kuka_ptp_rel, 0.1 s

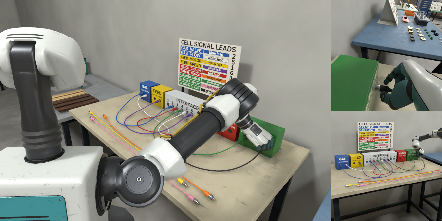R joints -40 130 57 -82 73 -30, 452 -687 60, 26 -42 -87, -86 -51 -1, 8, tips 12 31 124, 15 63 125, 7 45 63, -10 43 56, -22 42 51. Torso joints 217. Base. Camera -308 -221 587, 91 -5 -42, -5 -100 1

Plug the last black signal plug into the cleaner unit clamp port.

PTP_REL {A1 4.81, A2 -1.20, A3 4.58, A4 -4.11, A5 1.50, A6 1.16}
GRIP(15.3)
SET_thumb({thumb_x 0.6, thumb_y 1.3, thumb_z 1.0})
SET_index({index_x 0.8, index_y -2.2, index_z 0.8})
SET_middle({middle_x 0.0, middle_y 2.0, middle_z 1.3})
SET_ring({ring_x 0.0, ring_y 2.8, ring_z 1.3})
SET_little({little_x -0.1, little_y 0.8, little_z 2.1})
